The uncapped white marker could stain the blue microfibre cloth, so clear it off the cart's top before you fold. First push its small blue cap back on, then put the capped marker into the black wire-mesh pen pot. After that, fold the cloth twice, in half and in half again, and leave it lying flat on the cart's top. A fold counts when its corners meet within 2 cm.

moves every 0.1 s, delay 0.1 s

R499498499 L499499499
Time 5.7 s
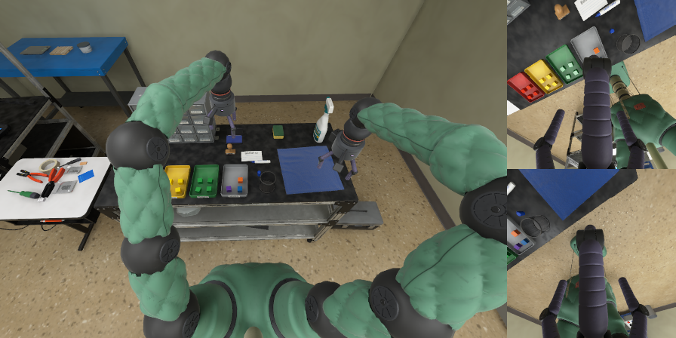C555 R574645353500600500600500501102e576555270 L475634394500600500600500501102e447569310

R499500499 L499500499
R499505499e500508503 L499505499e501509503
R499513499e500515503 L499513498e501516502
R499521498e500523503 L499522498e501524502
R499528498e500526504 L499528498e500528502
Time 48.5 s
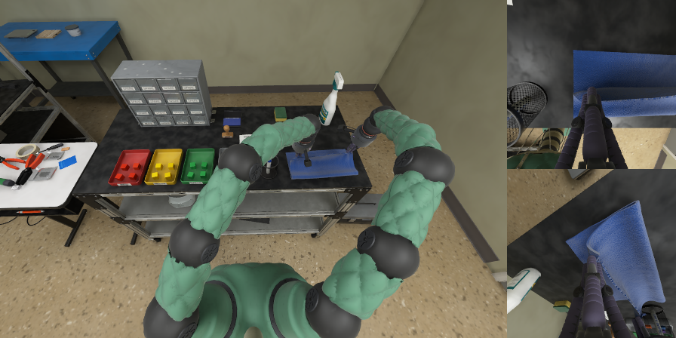C555 R614677401498598521508521403005e590587309 L553677396507596527581479554004e491593317

hold
hold
hold
hold
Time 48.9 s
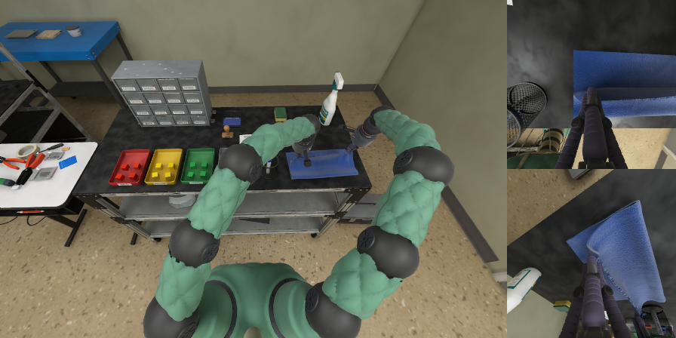C555 R614677402497598521508521403005e590588310 L553677396507596527581479554004e491593318

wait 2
R500505504499501499500 L500505504
R501511510 L501511510499500499500
R502518515498501499500 L502518516
R503521518 L502521519499501499500
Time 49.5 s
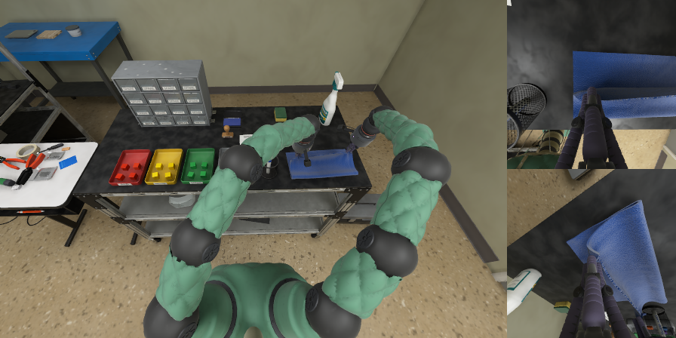C555 R615679404498598520507520402005e590592313 L553679398507596526581479554004e493597320

R502522518498501499500 L502522519
R502521517 L501521518500501499500
R501518515 L501517516
R500514513 L499515513
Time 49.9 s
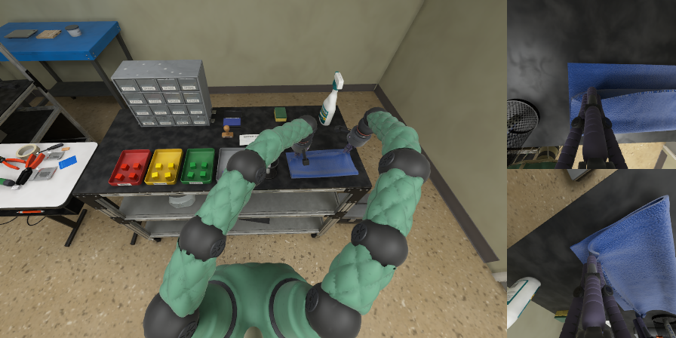C555 R616687410499598518507518402005e589601319 L554687404508596525582479554004e495607323

R499512511500500500500 L499512511
R499509510500500500513 L498509509500500500514
R501505508 L496505507
R503501506500500500527 L494501505500500500528
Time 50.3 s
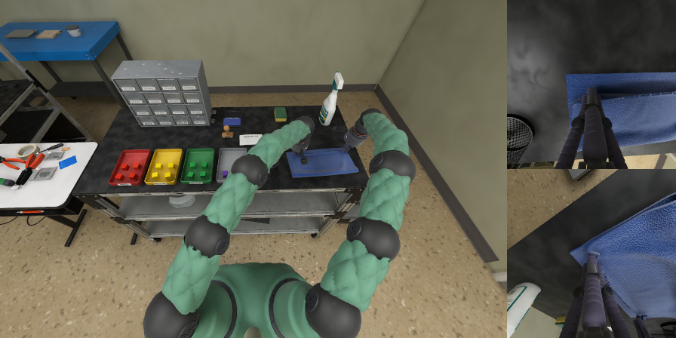C555 R616691414499598518506518402005e589608323 L554691408508597525582479554004e496614325

R506497504 L491498503
R506496503 L490497502
R505497502 L492498501
R502497500 L495497500
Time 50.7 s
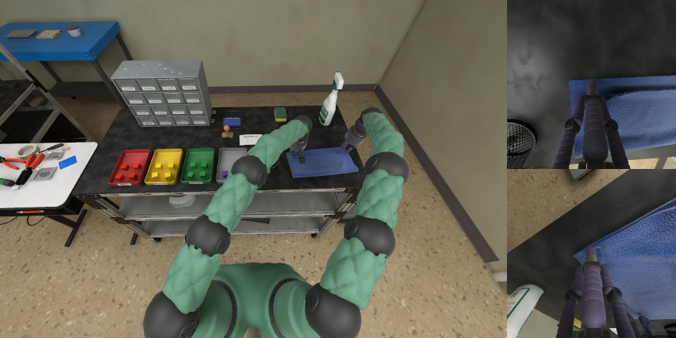C555 R618691416498598518506518402032e589611325 L552692410508597525582479554032e495613326

R500492499 L498492499
R500485499 L498485498
R499475499 L499475498
R499466499 L498467498
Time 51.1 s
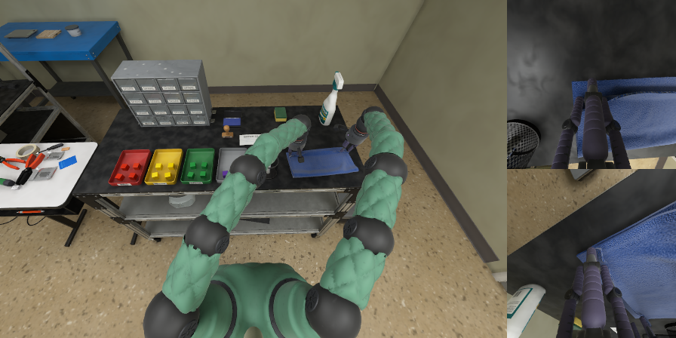C555 R619689416498598518506518402032e589610324 L551689410508597525582479554032e495612326

R498459499 L499460499
R498458498 L498459499
R498469498 L499469498
L499482498
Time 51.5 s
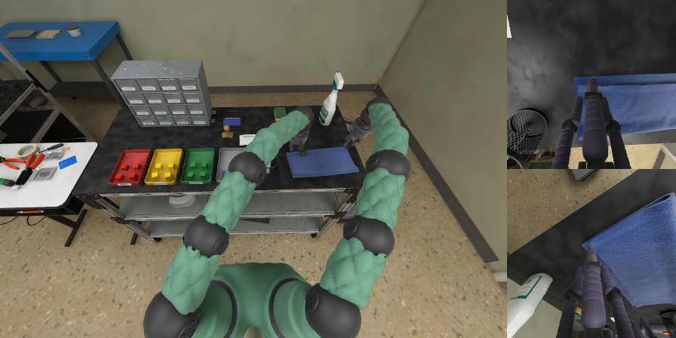C555 R619677416499598518506518402032e588606324 L551677411508596525582479554032e494607325

hold
hold
hold
hold
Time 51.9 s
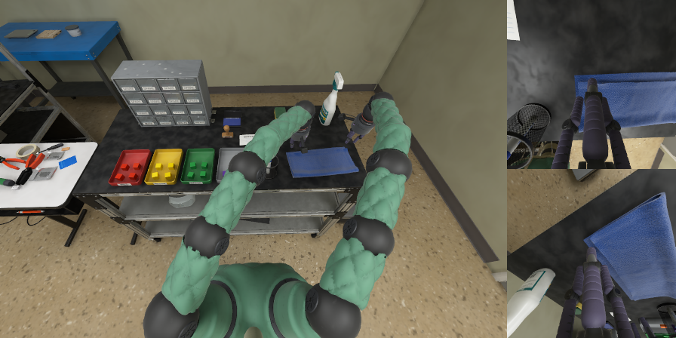C555 R619675416498598518506518402032e587605324 L552675410508597525582479554032e495607324

hold
hold
R498498498
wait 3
R500505499503500501500
R501513500506499502500
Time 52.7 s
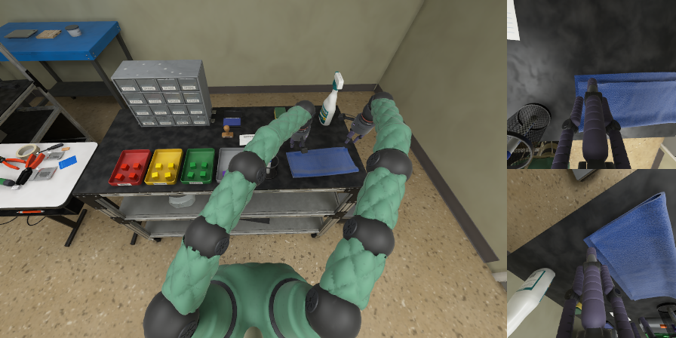C555 R619676416498598519506519402032e588605323 L552675410508597525582479554032e495607324

R503523501509499503500
R504528503511498504500
R503527503511499504500
R503522502510499503500
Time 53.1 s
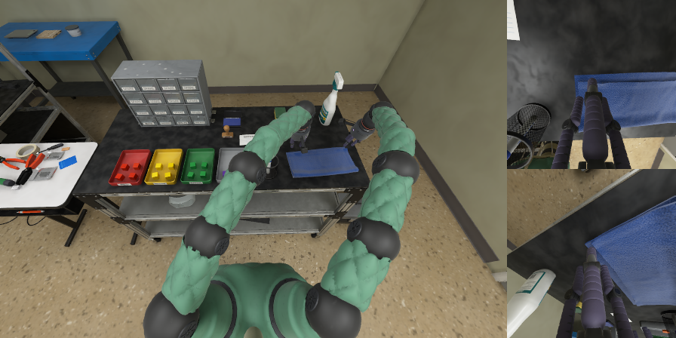C555 R620684417494596528507529404032e591605321 L552675411508597525582479554032e495607324

R501513501
hold
hold
hold
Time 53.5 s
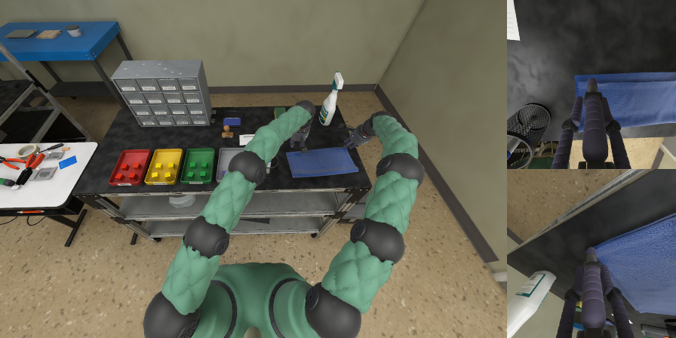C555 R621688418493594533507534406032e593605319 L551675411508597525582479554032e495607324

hold
R499503499
R499509499
R498513500
R498514500
hold
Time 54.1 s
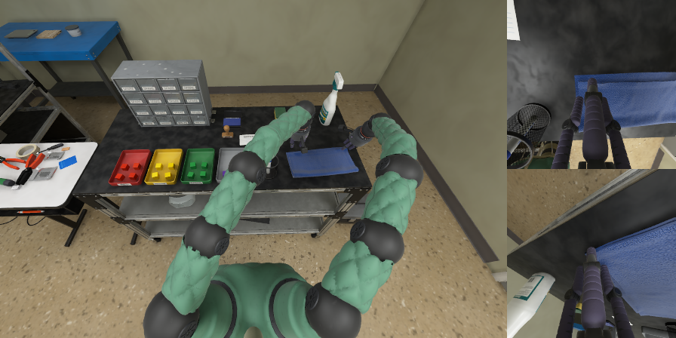C555 R621691418493594533507534406032e593607320 L552675411508597525582479554032e495607324

hold
hold
R499499498
hold
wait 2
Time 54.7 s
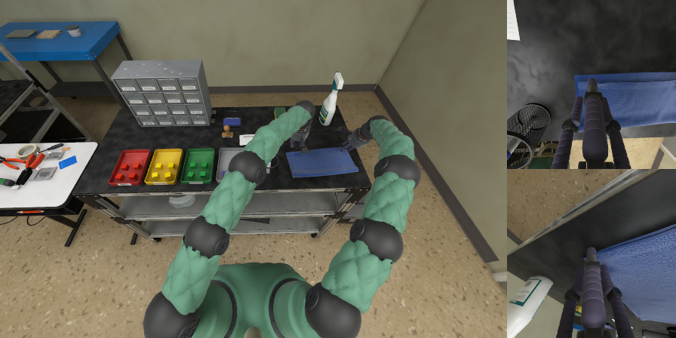C555 R621693418493594534507534406032e593608320 L552675411508597525582479554032e495607324

R498499498500500500494
R496499497500500500488
R495499497
R495499496500500500482
R495499497
R495499496500500500495
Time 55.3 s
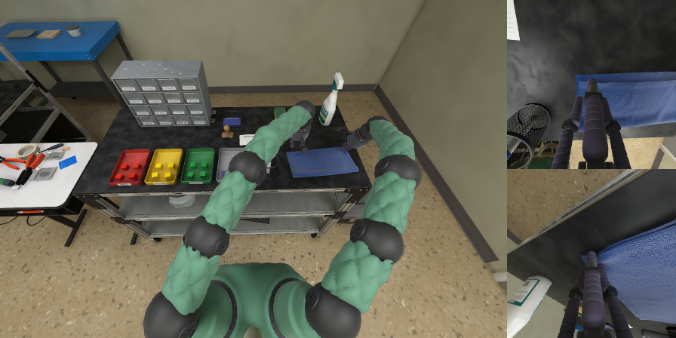C555 R620693418493594533507534406014e593607320 L552675411508597525582479554032e495607324

R495500496
R495499496
hold
R497499498
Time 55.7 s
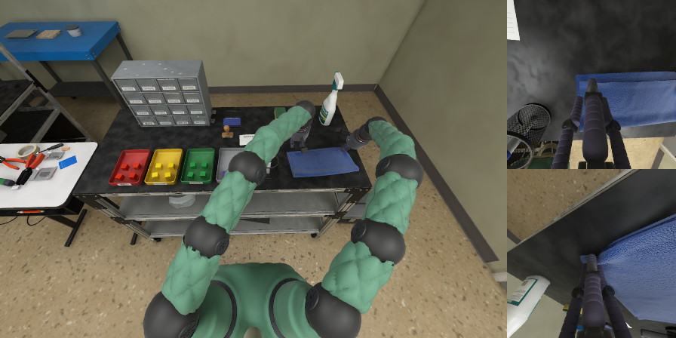C555 R618694417492594533507534406010e593605319 L552675411508597525582479554032e495607325

hold
R498499499500500500495
R498499499500500500495
R498499499500500500495
hold
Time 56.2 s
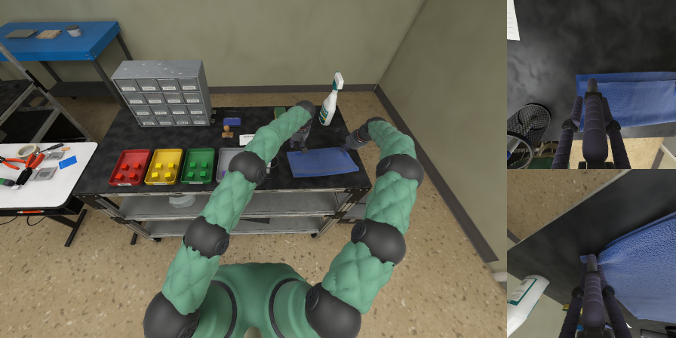C555 R618694417492594533507534406009e592605319 L552675411508597525582479554032e495607325

hold
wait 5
R499493499
R499487499
R499482500
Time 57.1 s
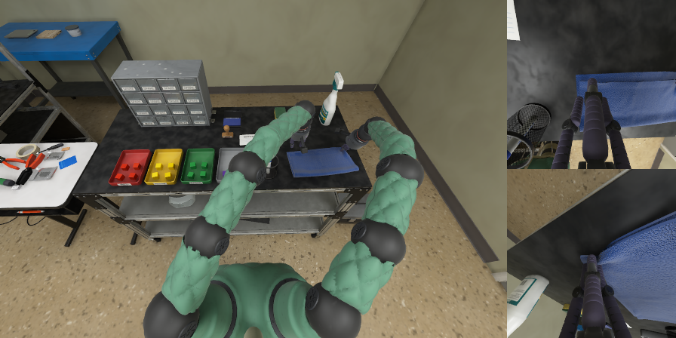C555 R618693417492594533507534406008e592605319 L552675411508597525582479554032e495607324

R499480500
R499485500
hold
hold
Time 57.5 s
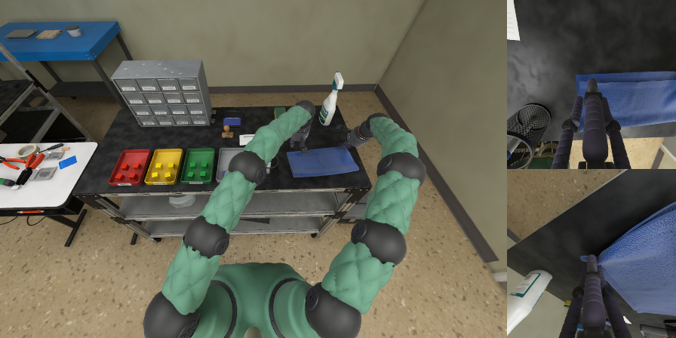C555 R618688417492594533507534406008e592603319 L552675411508597525582479554032e495607324

hold
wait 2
R499503498
R499509497
R499513497
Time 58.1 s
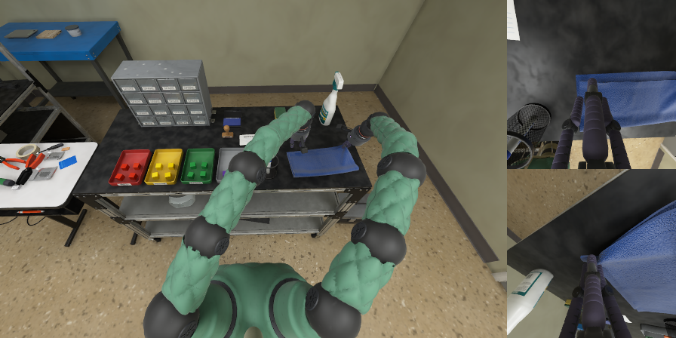C555 R618689417492594533507534406008e592603319 L552675411508597525582479554032e495607324

R500513497500500500510
R502507499
R503502501500500500526
R506497503
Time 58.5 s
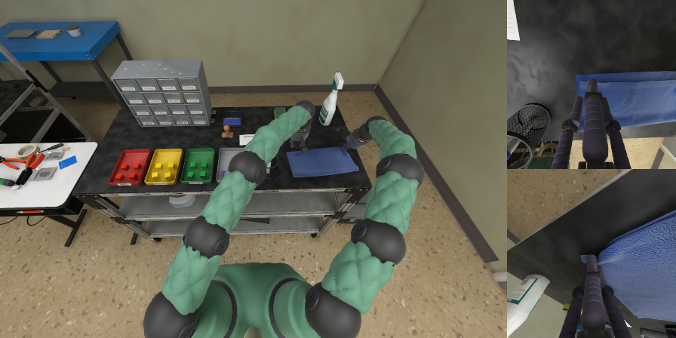C555 R619693417492594533507534406009e592606319 L552675411508597525582479554032e495607324

R507496504
R505496503
R502497501501500499500
R500491500503500493500
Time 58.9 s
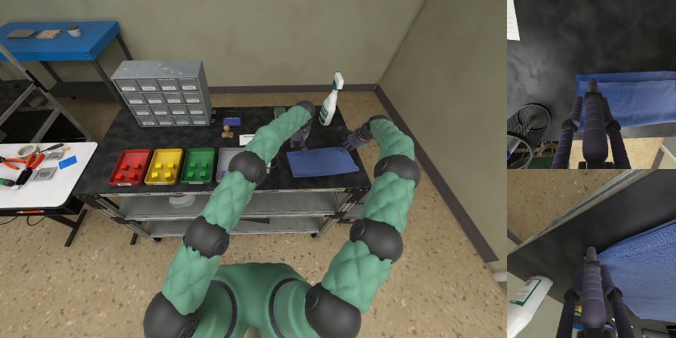C555 R621693418492594533507534406034e593608320 L551675410508597525582479554032e495607324

R498486498505500487500
R497483499505500487500
R497484498
R499489499
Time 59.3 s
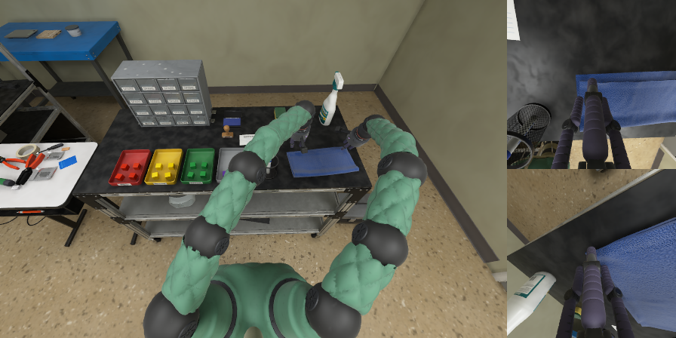C555 R621688418504593538511537408034e591601318 L552675411508597525582479554032e495607325

hold
hold
hold
L498498498
hold
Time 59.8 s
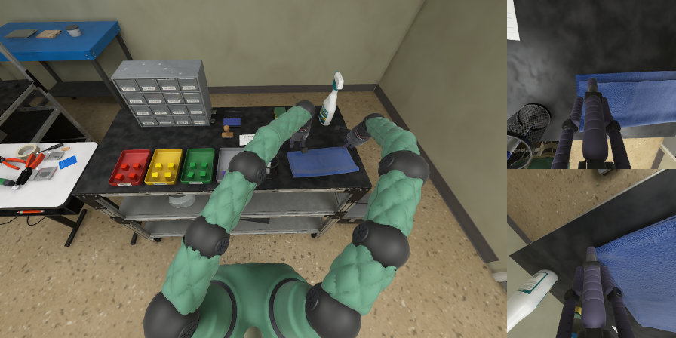C555 R620687418504593538511537408034e591600317 L552675411508597525582479554032e495607324

R499500498
R499505498
R499510498
R499513499
R499510499
